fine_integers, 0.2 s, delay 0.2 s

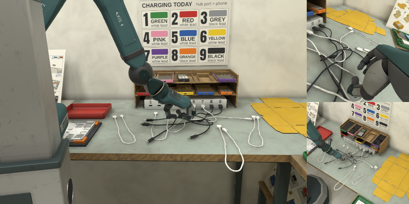R 170 -476 858, 37 -12 -92, -31 -95 0, 11, tips 17 29 107, 17 66 108, 6 44 74. Base. Camera -654 -263 1178, 95 -14 -29, -15 -99 -3
16984,-47608,85766,29786,-4698,6043,1089,1730,2864,10661,1740,6554,10774,616,4351,7391,0,0,0

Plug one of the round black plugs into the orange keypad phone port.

17463,-49172,83663,29370,-5305,6801,552,1730,3264,10661,1740,6154,10774,613,4390,7399,-1,0,1
